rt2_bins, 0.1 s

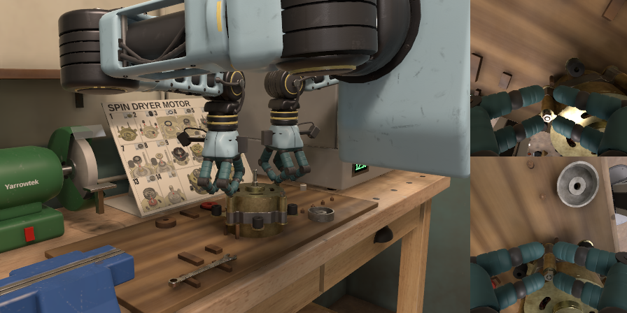R 397 -160 91, 0 0 -100, -94 35 0, 7, tips 19 -12 109, 19 12 109, -19 12 109, -19 -12 109. L 420 7 93, 0 0 -100, 43 -90 0, 7, tips 18 12 109, 19 -12 109, -19 -12 109, -19 12 109. Base. Camera -135 573 318, 67 -72 -18, -74 -68 0

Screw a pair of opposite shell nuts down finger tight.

0 131 129 128 129 127 174 237 128 128 128 128 128 128 128 127 127 128 128 128 125 130 128 127 127 172 238 128 128 128 128 128 128 128 128 128 128 128 128 128 128 128
